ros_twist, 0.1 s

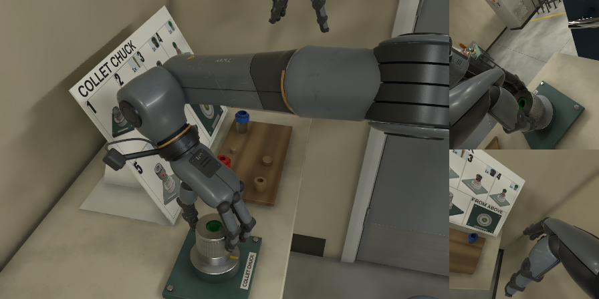R 606 -34 250, 0 0 -100, 100 0 0, 96, tips 17 -13 122, 29 106 124, 6 107 125, -18 107 121. L 494 460 91, -1 -4 -100, 100 5 -1, 54, tips 16 -12 124, 27 -83 125, 6 -83 125, -14 -43 56. Camera 212 841 588, 46 -67 -59, -83 -56 -1

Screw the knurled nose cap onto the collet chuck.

right_twist: {linear: {x: 0.000, y: 0.000, z: 0.000}, angular: {x: 0.00, y: 0.00, z: 0.00}}
right_gripper: {position: 0.096}
right_thumb: {thumb_x: 0.000, thumb_y: 0.000, thumb_z: 0.000}
right_index: {index_x: 0.000, index_y: 0.000, index_z: 0.000}
right_middle: {middle_x: 0.000, middle_y: 0.000, middle_z: 0.000}
right_ring: {ring_x: 0.000, ring_y: 0.000, ring_z: 0.000}
left_twist: {linear: {x: 0.000, y: 0.000, z: 0.000}, angular: {x: 0.00, y: 0.00, z: 0.00}}
left_gripper: {position: 0.059}
left_thumb: {thumb_x: 0.000, thumb_y: 0.025, thumb_z: 0.000}
left_index: {index_x: 0.001, index_y: -0.022, index_z: 0.000}
left_middle: {middle_x: 0.000, middle_y: -0.021, middle_z: 0.000}
left_ring: {ring_x: -0.001, ring_y: 0.005, ring_z: 0.010}
